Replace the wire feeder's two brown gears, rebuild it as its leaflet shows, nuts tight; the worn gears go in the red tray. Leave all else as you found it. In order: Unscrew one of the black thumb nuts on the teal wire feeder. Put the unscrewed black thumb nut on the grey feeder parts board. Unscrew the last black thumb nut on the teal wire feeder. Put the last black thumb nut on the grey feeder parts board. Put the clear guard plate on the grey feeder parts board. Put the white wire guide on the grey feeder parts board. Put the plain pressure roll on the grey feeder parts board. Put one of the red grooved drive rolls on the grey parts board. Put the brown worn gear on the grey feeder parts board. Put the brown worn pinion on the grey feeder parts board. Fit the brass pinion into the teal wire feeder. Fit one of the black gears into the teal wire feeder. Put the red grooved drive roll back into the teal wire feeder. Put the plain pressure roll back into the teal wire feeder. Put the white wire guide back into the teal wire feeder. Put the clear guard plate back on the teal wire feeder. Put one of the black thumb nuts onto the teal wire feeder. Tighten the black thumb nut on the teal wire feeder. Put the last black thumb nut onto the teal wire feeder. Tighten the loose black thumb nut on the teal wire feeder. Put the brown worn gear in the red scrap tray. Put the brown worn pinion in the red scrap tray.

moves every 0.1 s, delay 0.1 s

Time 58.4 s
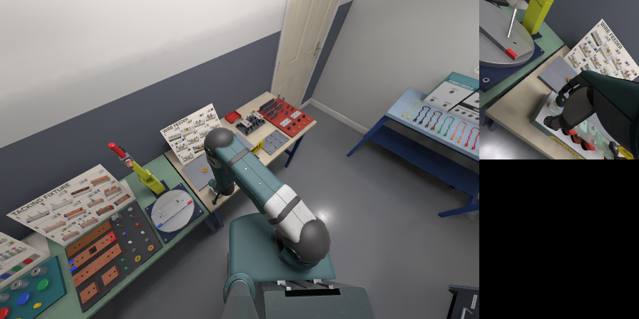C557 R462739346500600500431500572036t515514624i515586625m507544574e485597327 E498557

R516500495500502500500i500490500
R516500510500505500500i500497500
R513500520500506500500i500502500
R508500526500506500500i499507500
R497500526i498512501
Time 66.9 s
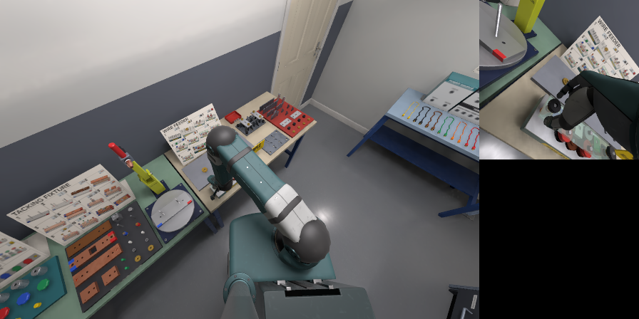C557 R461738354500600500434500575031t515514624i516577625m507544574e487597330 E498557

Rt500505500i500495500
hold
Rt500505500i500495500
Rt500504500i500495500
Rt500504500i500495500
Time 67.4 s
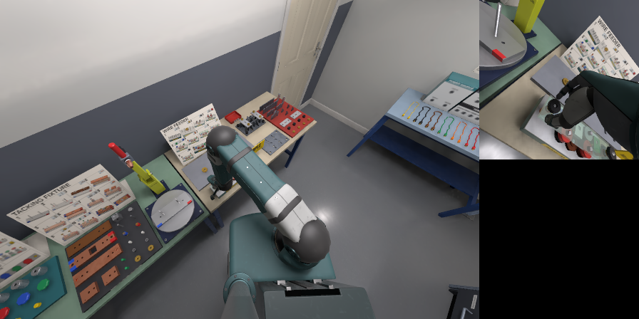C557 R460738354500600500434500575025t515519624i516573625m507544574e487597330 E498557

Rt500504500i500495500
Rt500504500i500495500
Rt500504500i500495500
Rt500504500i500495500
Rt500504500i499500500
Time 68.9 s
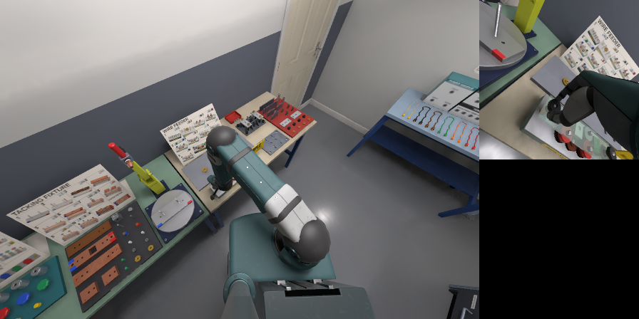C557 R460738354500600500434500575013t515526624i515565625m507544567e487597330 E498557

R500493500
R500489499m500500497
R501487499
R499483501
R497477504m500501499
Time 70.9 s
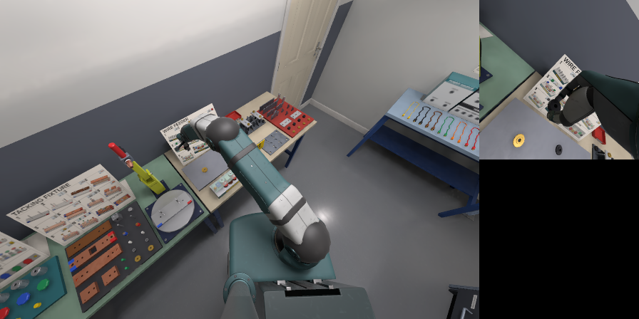C557 R420692399500600499434501575014t515526624i515565625m507545563e490586327 E498557

R498497503
hold
hold
hold
R500502500
R500507500e500507500
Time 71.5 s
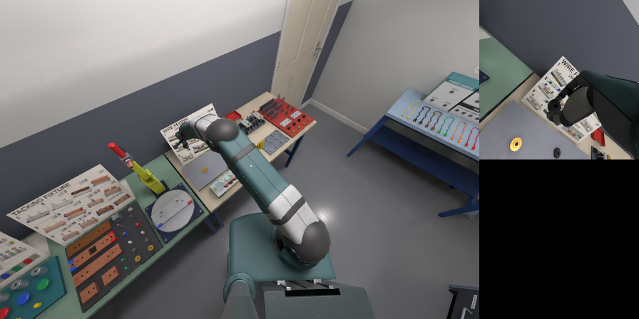C557 R419691400500600500434500575014t515526624i515565625m507545563e489588327 E498557

R500512500e500512500
R500516500e500516500
R500519500e500519500
R500524500e500522500
R500522500e500521500
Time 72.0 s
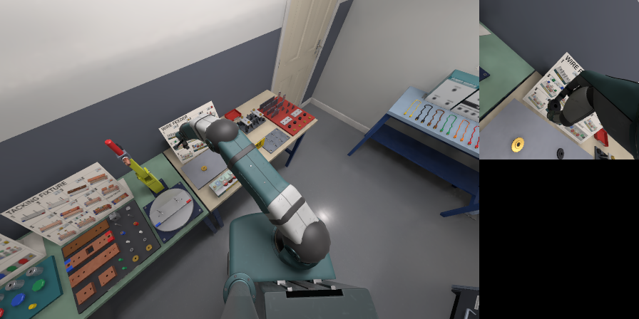C557 R419692400500600500434500575014t515526624i515565625m507545563e489588327 E498557

R500520500e500520500
R501519500e500519500
R501518500e500518500
R500516500e500517500
R500516500e500517499
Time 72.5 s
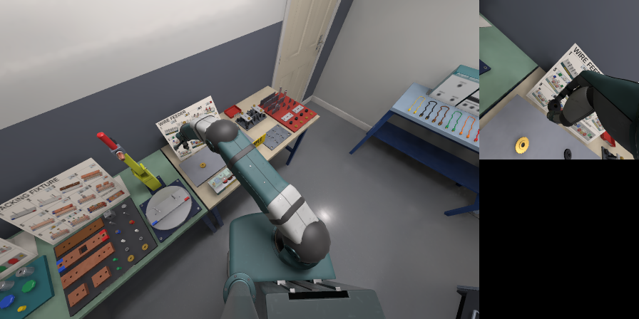C557 R419693400500600500434500575014t515526624i515565625m507545563e489589328 E498557

R500519500e500519500
R500518500e500518500
R500517500e500517500
R501517499e500517500
R501518499e500518500
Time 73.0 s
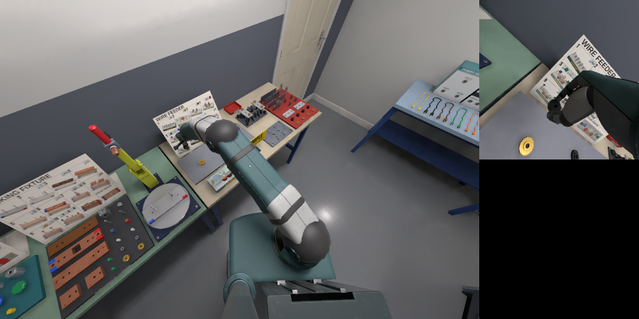C557 R419693400500600500434500575014t515526624i515565625m507545563e489589328 E498557

R500517500e500518500
R500517500e500519500
R500519500e500520500
R500520500e500521500
R500521500e500522500
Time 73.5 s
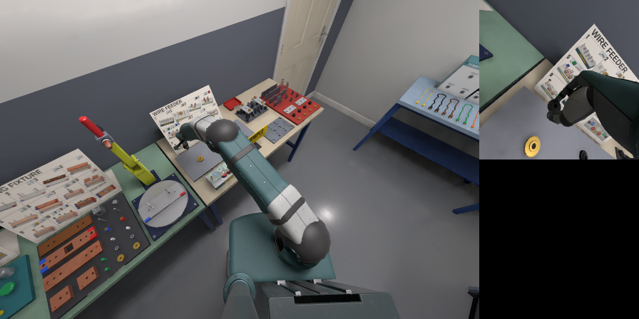C557 R419693400500600500434500575014t515526624i515565625m507545563e489590328 E498557

R500522500e500522500
R500521500e500521500
R501519500e500520500
R501520500e500521500
R500521500e500521500
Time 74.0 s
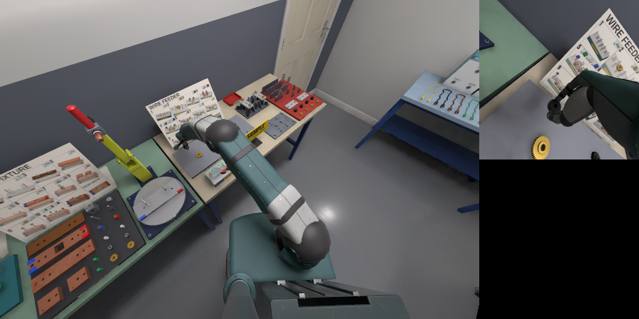C557 R419692400500600500434500575014t515526624i515565625m507545563e489590328 E498557

R500518500e500519500
R500513500e501515499
R500508500e501510499
hold
hold
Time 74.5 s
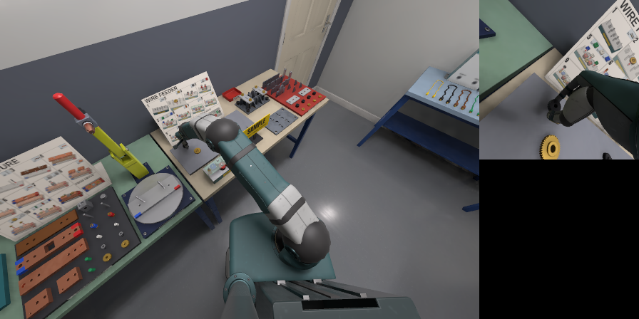C557 R419691400500600500434500575014t515526624i515565625m507545563e489588327 E498557

hold
hold
R501504500
R501507500
R500509500
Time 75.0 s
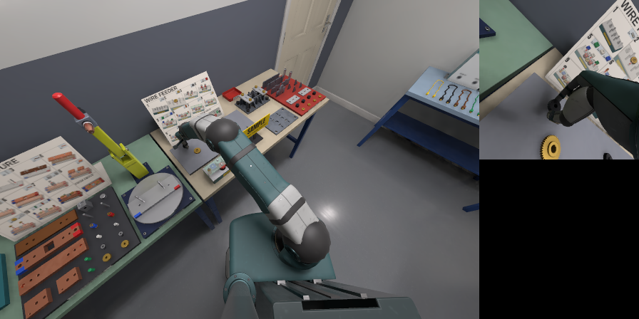C557 R419692400500600500434500575014t515526624i515565625m507545563e489588327 E498557

R500510500
R500508500
R501506500
R501504500
hold
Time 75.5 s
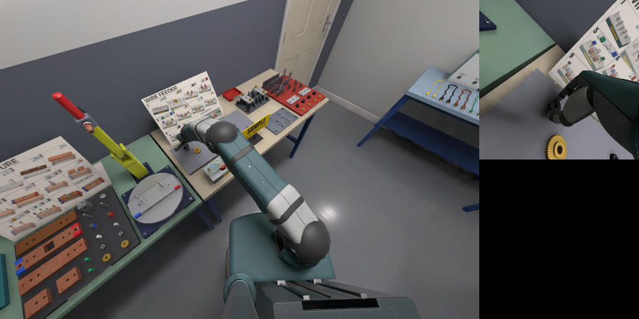C557 R419696400500600500434500575014t515526624i515565625m507545563e488591328 E498557

hold
Rt501506499i501494499
Rt500500501i500499500
Rt500498500i500502500
Rt500496500i500504500
Rt500492500i500509500m500499503
Rt500493500i500511500m500499506
Rt500497500i500510500
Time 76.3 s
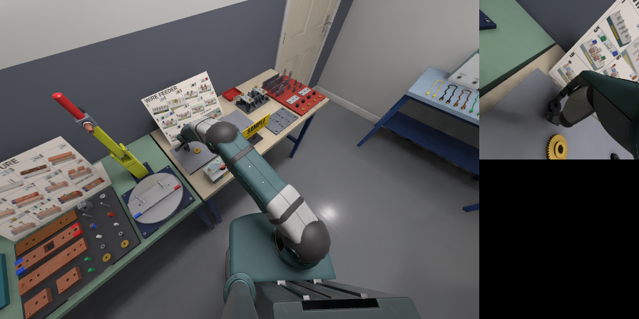C557 R419696400500600500434500575020t515521624i515569625m507545564e488591328 E498557

Ri500507500m499500506
Rm499500506
hold
Ri500501500
Rt500502500
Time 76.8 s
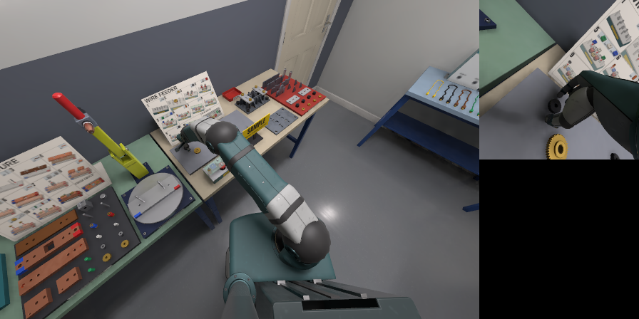C557 R419697400500600500434500575028t515518624i515579625m506544574e488591328 E498557

Rt500507499i500494500m500500499
Rt501512498i501489499m500500497
Rt501512498i501486498
R500498500t500494501i500501501m500500502
R500492500i499506501m500500502
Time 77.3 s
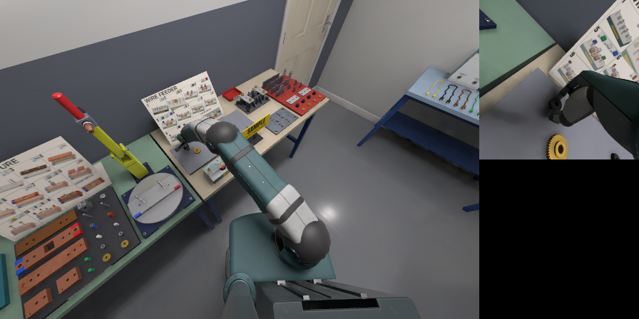C557 R419696400500600500434500575015t516527623i516570625m506543572e488591328 E498557

R500484500t499489501i499507501m500500502
R500477500t500496500i500502500m500500501
R502469500t500499500
R504463499
R510463498500501500500t500505500i500497500
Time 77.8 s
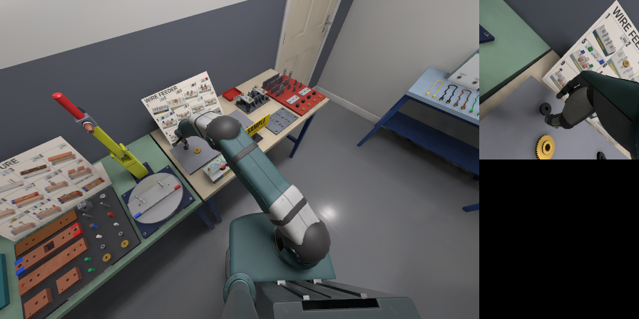C557 R420685400500600500434500575027t515518624i515576626m506543574e490584326 E498557

R518468498500502500500t500509499i500492499m500500498
R527477497500503500500t500503500i500497500m501500500
R536486496500504499500t500498500i500501500m500500501
R544493496499505499500
R548497495499506499500t500498500
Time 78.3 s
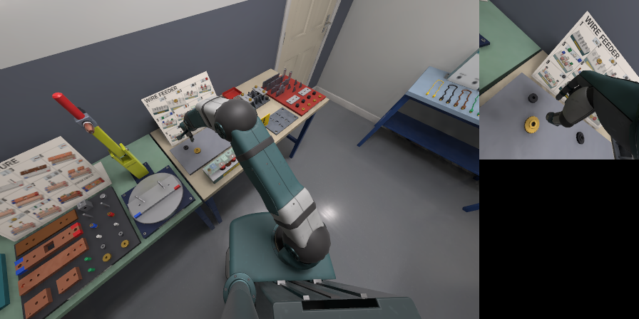C557 R436671398500600500439500579022t515521624i516573625m506543574e500566322 E498557

R551500495500506500500
R551500494500507500500
R552500495499507499500
R552500495499507499500
R552500495500508500500
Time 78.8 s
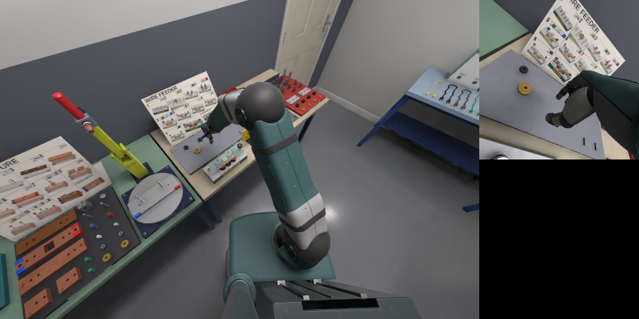C557 R461671395500600500449500586023t515521624i516574625m506543575e510557319 E498557

R552500495500508500500
R552500496499508499500
R553501496499509499500
R549502496500509500500
R543503496500508500500
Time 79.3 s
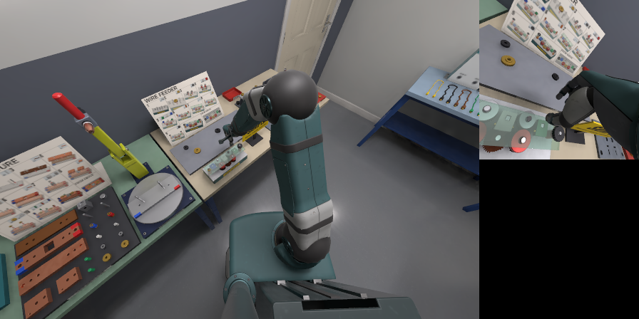C557 R488671392500600500463500593023t515521624i516574625m506543575e522550316 E498557

R533504497500506499500
R520506499500503499500
R511506500
hold
hold
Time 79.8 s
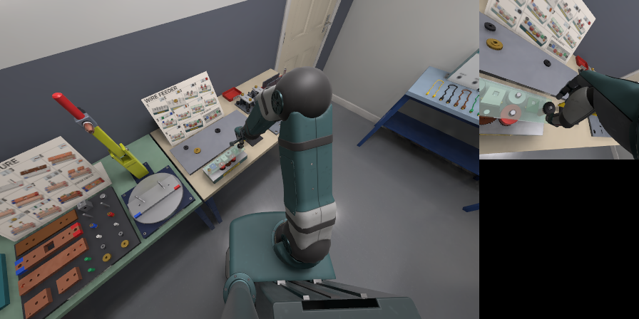C557 R501674391500600500470500595023t515521624i516574625m506543575e527548316 E498557

hold
hold
R500505501499501500500
R499511501499501501500
R499513501
R499512500
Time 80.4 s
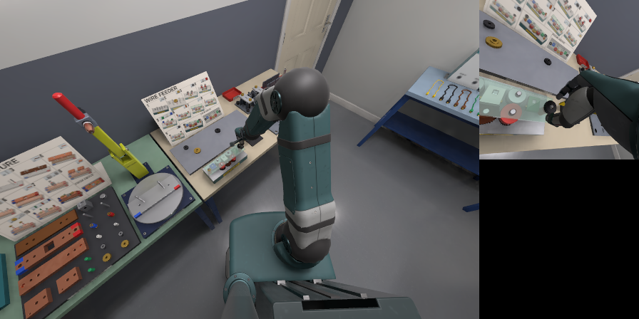C557 R500677391500600499471500596023t515521624i516574625m506543575e527551319 E498557

R500507500
hold
hold
Rt500505500i499495500
hold
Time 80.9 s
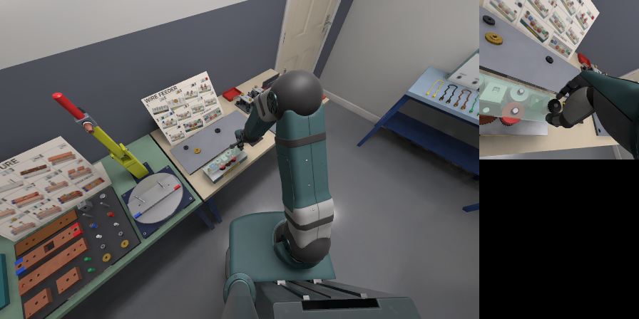C557 R500679391500600500471500596023t515521624i516573625m506543575e526552320 E498557

Rt500505500i500495500
Rt500504500i500494500
Rt500499500i500494500
Ri500497500
Rt501517496i502484495m500500498
Rt503534488i505469486m500500497
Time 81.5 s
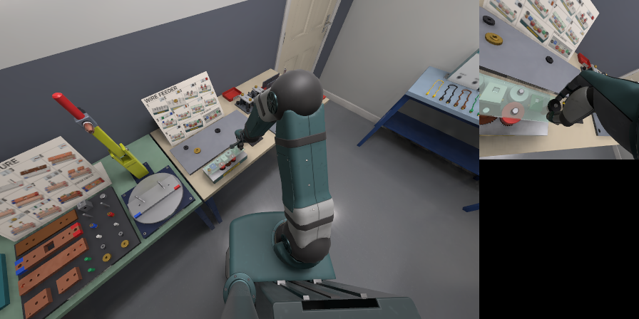C557 R500679391500600500471500596016t515524624i515567626m506543574e526552320 E498557

R500500499500499500500t505544479i508459477m500500497
R499500499501495497500m500500497
R499500499502491494500t507542479i506459476m500500497
R499500500502490493500t507542479m500500497
R499500500503490494500m500500497
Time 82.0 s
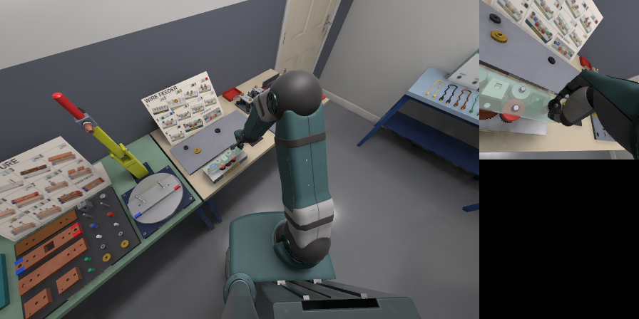C557 R500679391506600502463500593011t515528624i516565625m506544570e526552320 E498557

R499500499504490494500
R498500499503489493500i508459477m500500497
R498500499503489493500
R498500499504490494500t503542479m500500497
R498500499505490494500
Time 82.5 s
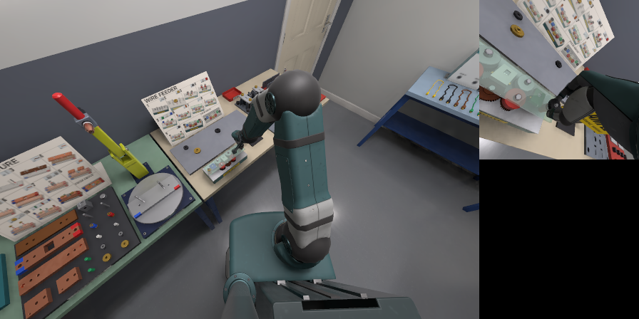C557 R500679391517598510445501584011t517528624i515565625m506544565e525552319 E498557

R499500498505489493500
R499500498506489493500m500501499
R499501498506489494500
R499501498507490494500
R499501498507490494500
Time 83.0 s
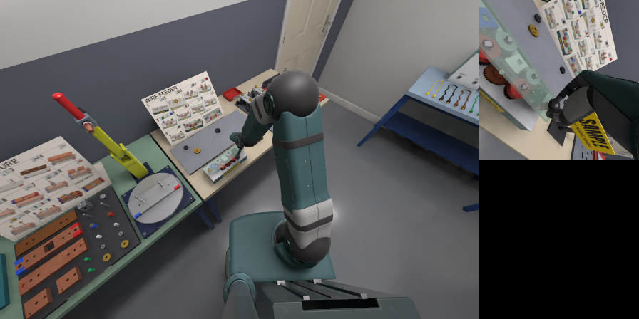C557 R500679391525594523431500572011t517528624i515565625m506544563e524552319 E498557

R499501498508489493500
R499501498508490493500
R500501499505494496500
hold
R500500500
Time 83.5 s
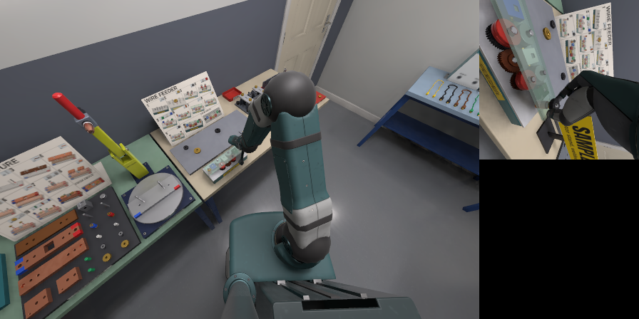C557 R500679391529587540419500559011t517528624i515565625m506545563e523552319 E498557

hold
Rt501533487i506467485
Rt500512497i502488497
Rt500499500i500501500
Rt500497500i500503500
Rt500496500i500504500
Rt499492500i500508500m500499505
Rt499494500i500506500m500500506
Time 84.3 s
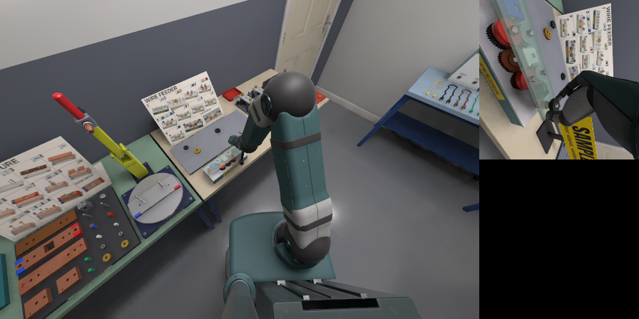C557 R500679390529587540419500559017t517525624i515568626m506545563e523552319 E498557

Rt499497500i500503500m500500506
Rt499500500m500500506
R500500500498503502500t499501500i500499500m500499505
R500499501495507505500
R501499502493509506500
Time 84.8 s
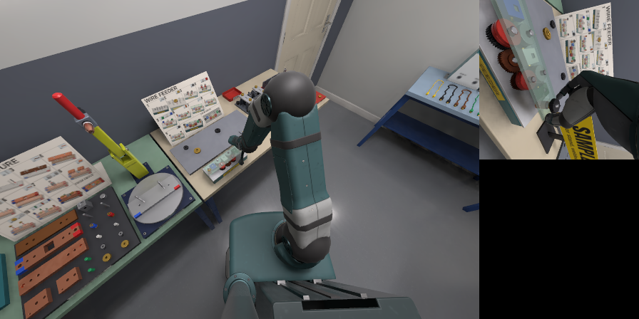C557 R500680390529588537421500562023t515520624i515574626m506543573e523552319 E498557

R501499502493511507500
R501499502493512508500
R501499502492512508500
R501499502492512507500
R501499501493512508500
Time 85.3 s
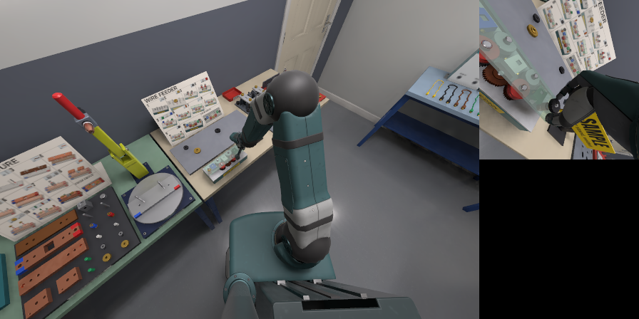C557 R500679391522595520435499576023t515520624i515573626m506543574e524552319 E498557

R501499501495513508500
R501499501495513508500
R502500501495513508500
R502500502496513508500
R502500501497511507500
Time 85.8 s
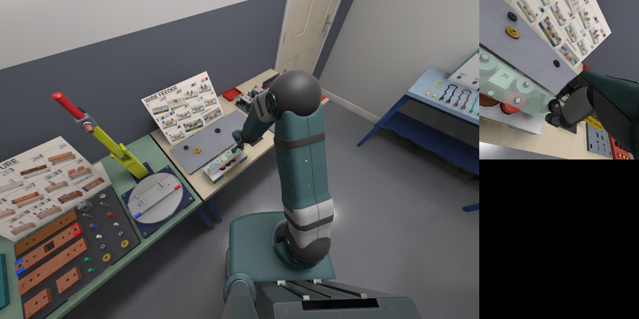C557 R500679391510599505455500589023t515520624i515573626m506543574e525552319 E498557

R501500500497509506500
hold
R500500501499502501500
hold
Rt500505500i500494500
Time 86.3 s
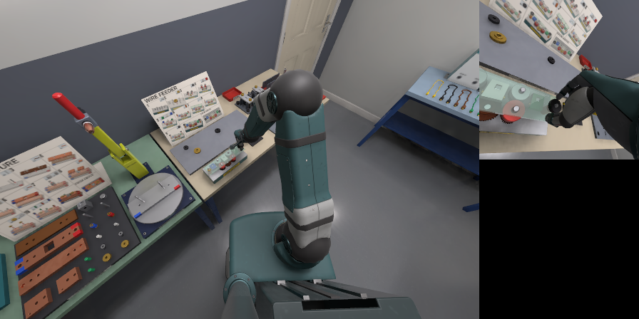C557 R500679391502600500468501595023t515520624i515573626m506543574e526552320 E498557

hold
Ri500494500
Rt500504500i500494500
Rt500499500i500494500
Rt500501500i500498499
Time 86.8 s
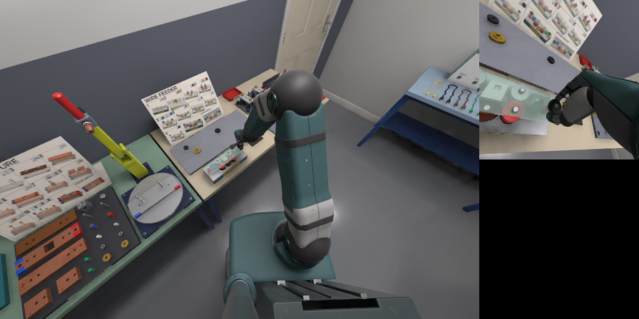C557 R500679391502600500468501595015t515524624i515567626m506543574e526552320 E498557

Rt501517495i502483494m500501499
R501500499t503534487i505468485m500500497
Rt505544479i508459477
Rm500500497
R499499500501497498500m500500497
R499499499502491495500t506541480m500500497
